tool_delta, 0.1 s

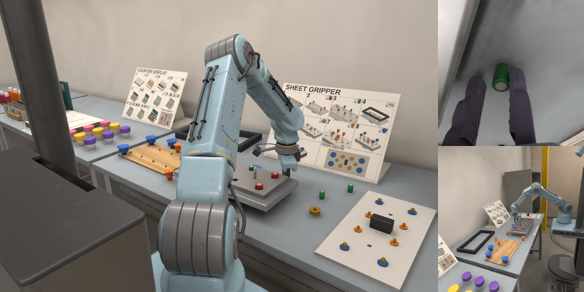R 195 492 959, 0 100 0, 2 0 100, 25. Base. Camera 1370, -1 37 93, 100 4 0

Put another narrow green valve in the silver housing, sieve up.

R500500499500500500487
